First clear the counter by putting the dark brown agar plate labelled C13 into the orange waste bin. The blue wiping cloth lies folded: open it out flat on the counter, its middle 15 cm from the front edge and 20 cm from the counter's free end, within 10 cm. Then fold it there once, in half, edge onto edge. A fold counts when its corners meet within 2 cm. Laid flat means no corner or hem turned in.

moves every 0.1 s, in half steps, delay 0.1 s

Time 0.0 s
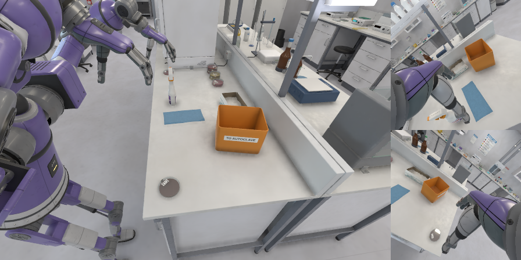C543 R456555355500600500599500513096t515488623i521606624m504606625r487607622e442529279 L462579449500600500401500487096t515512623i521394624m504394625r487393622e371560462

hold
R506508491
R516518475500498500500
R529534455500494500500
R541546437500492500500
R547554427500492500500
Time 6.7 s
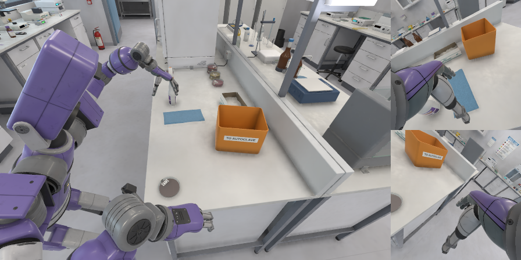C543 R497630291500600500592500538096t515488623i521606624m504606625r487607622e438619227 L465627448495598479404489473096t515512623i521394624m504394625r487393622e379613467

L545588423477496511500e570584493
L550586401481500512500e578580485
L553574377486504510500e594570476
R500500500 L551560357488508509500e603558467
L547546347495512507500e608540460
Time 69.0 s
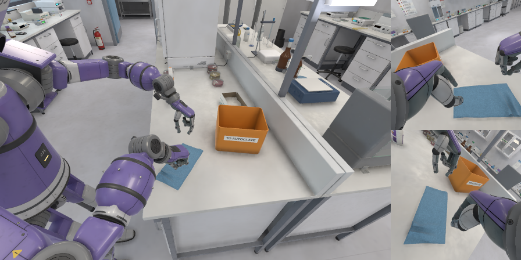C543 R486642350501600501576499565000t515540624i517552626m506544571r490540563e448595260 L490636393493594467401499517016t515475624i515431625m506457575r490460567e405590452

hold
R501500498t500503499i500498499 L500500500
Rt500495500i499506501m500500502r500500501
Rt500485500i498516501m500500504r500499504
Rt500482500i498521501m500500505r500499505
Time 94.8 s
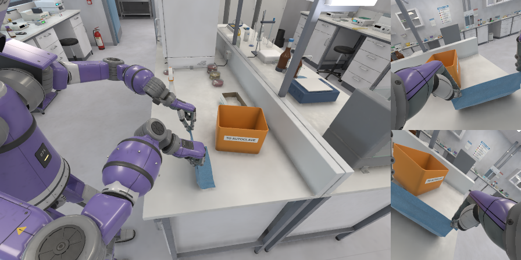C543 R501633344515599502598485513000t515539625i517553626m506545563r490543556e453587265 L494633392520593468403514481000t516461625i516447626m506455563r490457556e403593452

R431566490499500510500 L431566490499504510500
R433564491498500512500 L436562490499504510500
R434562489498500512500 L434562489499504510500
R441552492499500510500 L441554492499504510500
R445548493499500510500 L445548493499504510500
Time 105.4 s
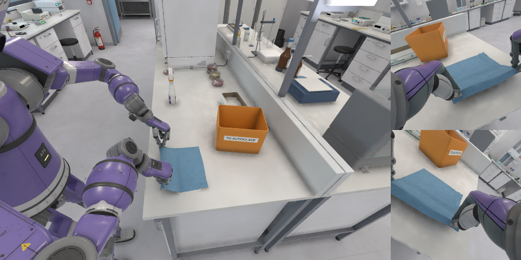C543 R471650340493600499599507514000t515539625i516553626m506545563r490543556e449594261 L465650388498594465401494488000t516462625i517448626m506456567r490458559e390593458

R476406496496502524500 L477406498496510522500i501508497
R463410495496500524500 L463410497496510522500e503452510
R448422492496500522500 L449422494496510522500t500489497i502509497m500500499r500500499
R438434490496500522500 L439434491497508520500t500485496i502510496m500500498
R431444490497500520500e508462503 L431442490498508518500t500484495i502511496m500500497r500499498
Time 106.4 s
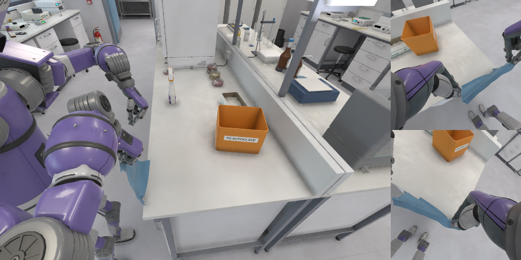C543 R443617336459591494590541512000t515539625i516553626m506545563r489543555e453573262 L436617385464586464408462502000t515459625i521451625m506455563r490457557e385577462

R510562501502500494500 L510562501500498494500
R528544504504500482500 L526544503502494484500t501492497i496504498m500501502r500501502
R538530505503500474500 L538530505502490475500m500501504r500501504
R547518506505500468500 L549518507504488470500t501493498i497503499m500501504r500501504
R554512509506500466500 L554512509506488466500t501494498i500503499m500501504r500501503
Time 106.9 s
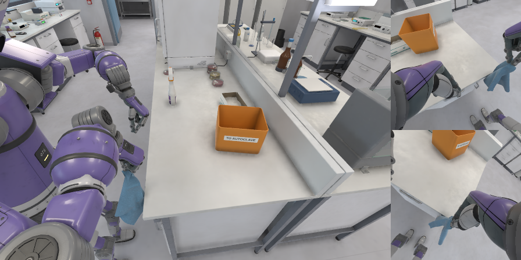C543 R449629337472596496595529513000t515539625i516553626m506545563r489543555e452579261 L442629385476590463404473497000t513459625i517449625m506456566r490458559e383581462

R552510508506500466500 L552510508505488468500r500501502
R552512508505500463500 L552512508504486465500t502495498i501503499m500500503r500501502
R554514509504500465500 L555514507503488467500m500500502
R562520510504500476500 L563518508504492478500i501504499r500500501
R573522509503500486500 L574524512502494488500t502494498m500500499
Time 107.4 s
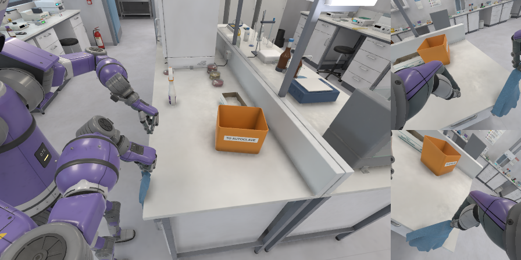C543 R464632339501600500599499514000t515539625i516552626m506545563r489543555e452581261 L458632387506594466401502487000t514460625i517449626m506456570r490459562e386587461

R579526509 L579526511r500499499e541520485
R581528512501500496500 L581528512499498496500t501495498i500503499e542518483
R579528511502500494500 L579526511502498494500e543520481
R579526511 L578526513502498494500t501495498i500502499
R577528511501500496500 L577528511499498496500t501496498i500500499m500500501r500501501
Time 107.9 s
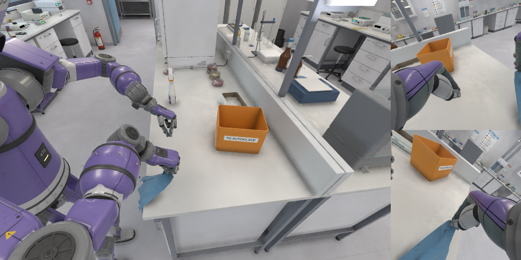C543 R485639342507600501599493514000t515539625i516552626m506545563r489543555e452584263 L479639390512594467401507484000t513460625i517450625m506456569r490458561e397592456

R574526512502500494500 L576526512499498496500t501497499i500499500m500500502r500501502
R565524508 L566524511501498496500i500497501m500500503r500501503
R550518507501500496500 L550516507501498496500i500498501m500500503
R528510504 L528508504r500500502
Lt502493498i501502499m500500499r500499500
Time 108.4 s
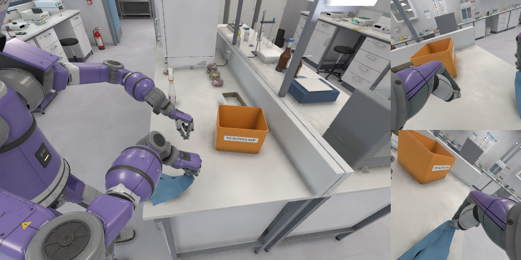C543 R502645344510600501599490514000t515539625i516552626m506545563r489543555e454586268 L495645393514593467402509483000t513461625i517449626m506456572r490460564e405596451

L500500500m500500498r500500498
Lt501494498m500500497r500500497
Li500503499
Lm500500498
R500500500 Lr500499499
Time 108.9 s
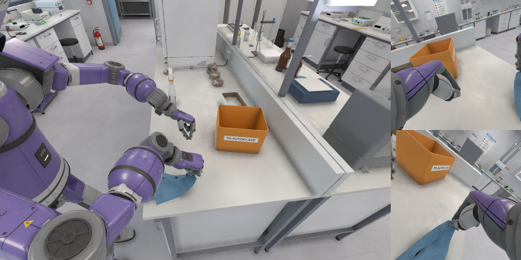C543 R502645344510599502599490514000t515539625i516552626m506545563r489543555e454586268 L496645392515593467402510483000t514459624i518448626m506456570r490459562e405596450

hold
Lt501496499
hold
R500496500 L500500500498500499500t501497499i500503499
R497484501 L496498501492502499500t501505500i500494501m500500501r500501501
R494470504499500502500 L493496502485502499500t501517500i499482501m500500504r500501504
R492454506 L489494502481502500500t501522501i498479501m500500506r500501505
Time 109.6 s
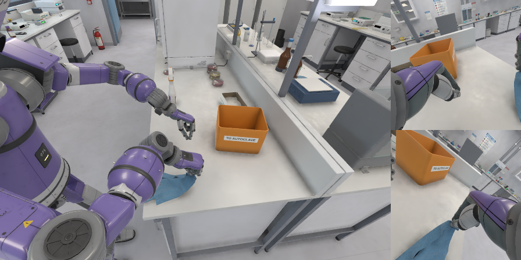C543 R502643344510599502599490514000t515539625i516552626m506545563r489543555e454584267 L495645393515592464402509483000t514461624i518446626m506456569r490459561e403596451

R491442507499500504500 L488494504477502500500t500519500i498481499
R492436506499500504500 L488494504477502500500m500500502
R489434507499500504500 L489496502477502498500i499496499
R488432509501500504500 L487496500477502498500t500501500e483488511
R488432509500500506500 L487496502477502500500e483488511
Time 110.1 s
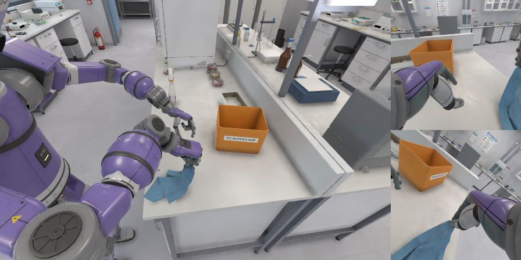C543 R499627346507600501599493513000t515539625i516552626m506545563r489543555e455576268 L492643392515583446402507483027t514482624i515424625m506457574r490460566e397595455

R491438507 L489494502477504500500i500501500
R492446506499500504500 L489496502478504501500t501499500
R491444507 L489494502477502498500
R491446507499500504500 L489494500477502498500
R491446507499500504500 L487496502477502500500t500499500
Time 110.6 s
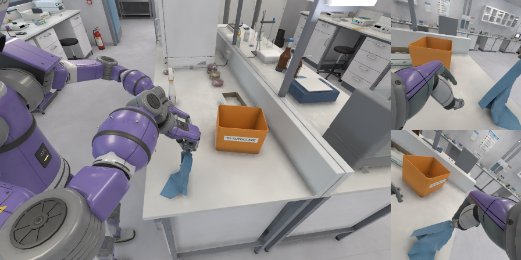C543 R496612348504600501599496514000t515539625i516552626m506545563r489543555e456568270 L489641392514570430401504485026t515482624i515425626m506457574r490460566e393593457

R491446507499500504500 L489496502478502501500
R491446507 L489496502477502500500
R494450506499500502500 L489494500477502498500
R494462504499500504500 L490496499481502500500
R494472504 L492496499485502499500
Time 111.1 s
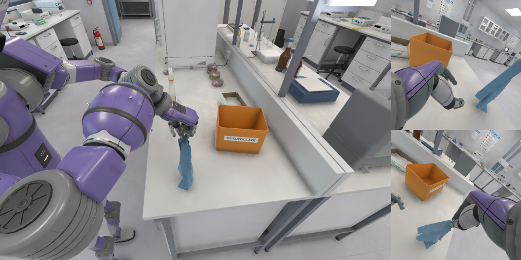C543 R494598350501600500599499514000t515539625i516552626m506545563r489543555e456561272 L486639392512555417401501486025t515481624i515425626m506457574r490460566e389597457

R497486501 L496498501492502499500
R500496500
hold
hold
hold
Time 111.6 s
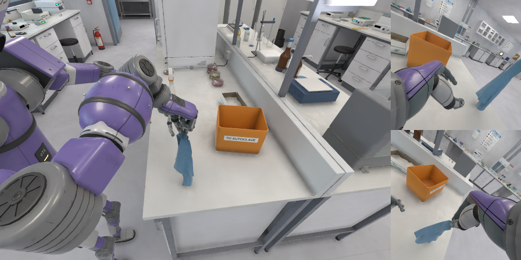C543 R494596350500600500599500514000t515539625i516552626m506545563r489543555e456560273 L485639392512550414401501487025t515481624i515425626m506457574r490460566e388599457

hold
hold
hold
hold
hold
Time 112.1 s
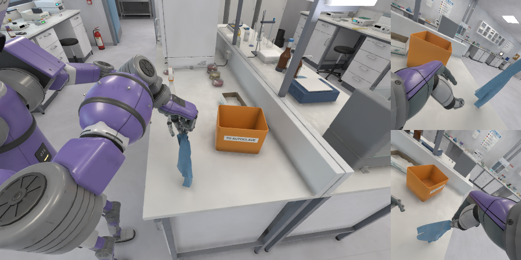C543 R494596350500600500599500514000t515539625i516552626m506545563r489543555e456560273 L485639392512550414401501487025t515481624i515425626m506457574r490460566e388599457

hold
hold
hold
hold
hold
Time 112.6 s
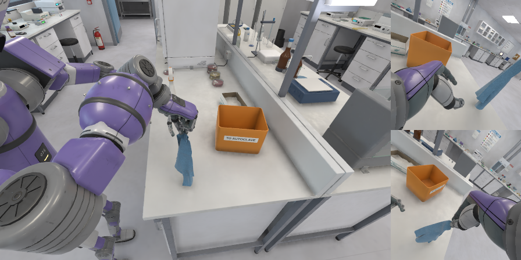C543 R494596350500600500599500514000t515539625i516552626m506545563r489543555e456560273 L485639392512550414401501487025t515481624i515425626m506457574r490460566e388599457

hold
hold
hold
hold
hold
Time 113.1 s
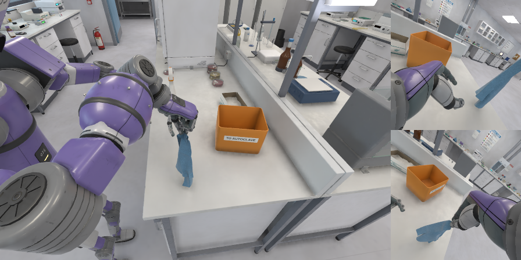C543 R494596350500600500599500514000t515539625i516552626m506545563r489543555e456560273 L485639392512550414401501487025t515481624i515425626m506457574r490460566e388599457

hold
hold
L505502487492500499500
L508504471484500498500
L509506457475500498500
L513504452474500497500
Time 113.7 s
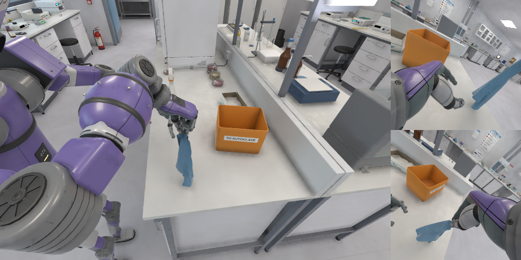C543 R494596350500600500599500514000t515539625i516552626m506545563r489543555e456560273 L487639387512541410401500487025t515481624i515425626m506457574r490460566e389605453

L512506449472500496500
L512506449472500494500
L511508453474498495500
L510506461480498497500
L508506467e509524476
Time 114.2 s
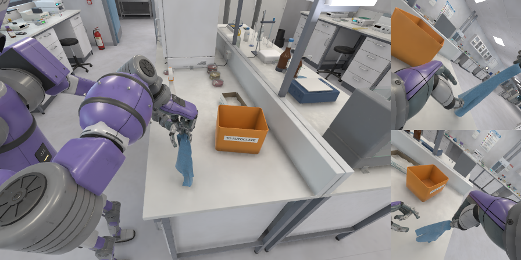C543 R494596350500600500599500514000t515539625i516552626m506545563r489543555e456560273 L489640374513519403401500487025t515481624i515425626m506457574r490460566e390621442

L506504470496500499500e513506488
L503502474e513502492
L503504474
L503506474
L504504476
